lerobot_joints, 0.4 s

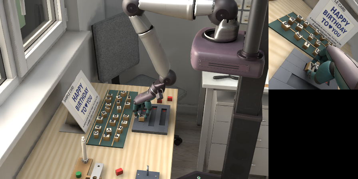R joints -3 90 1 116 -3 -63 -4, 366 48 34, 0 0 -100, 99 15 0, 11, tips 15 29 124, 15 65 125, 7 45 63, -10 42 56, -22 42 50. Torso joints 909. Base. Camera 11 1352 986, 25 -82 -51, -96 -29 0
{"j1.pos": -2.8, "j2.pos": 90.3, "j3.pos": 1.2, "j4.pos": 115.8, "j5.pos": -2.6, "j6.pos": -62.8, "j7.pos": -4.2, "grip.pos": 11, "thumb_x.pos": 15.1, "thumb_y.pos": 29.5, "thumb_z.pos": 123.9, "index_x.pos": 15.1, "index_y.pos": 65.2, "index_z.pos": 124.9, "middle_x.pos": 6.6, "middle_y.pos": 45.3, "middle_z.pos": 63.1, "ring_x.pos": -10.0, "ring_y.pos": 42.3, "ring_z.pos": 55.8, "little_x.pos": -21.9, "little_y.pos": 41.9, "little_z.pos": 50.5, "t1.pos": 909.3, "forward.pos": 0.0, "left.pos": 0.0, "turn_left.pos": 0.0}

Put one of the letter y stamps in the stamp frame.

{"j1.pos": -3.0, "j2.pos": 91.7, "j3.pos": 1.3, "j4.pos": 114.2, "j5.pos": -2.5, "j6.pos": -62.6, "j7.pos": -4.3, "grip.pos": 0, "thumb_x.pos": 16.2, "thumb_y.pos": 43.1, "thumb_z.pos": 120.0, "index_x.pos": 16.9, "index_y.pos": 52.6, "index_z.pos": 121.4, "middle_x.pos": 6.6, "middle_y.pos": 45.3, "middle_z.pos": 63.0, "ring_x.pos": -10.5, "ring_y.pos": 41.8, "ring_z.pos": 56.4, "little_x.pos": -21.5, "little_y.pos": 41.9, "little_z.pos": 50.3, "t1.pos": 909.3, "forward.pos": -0.1, "left.pos": 0.2, "turn_left.pos": 0.0}
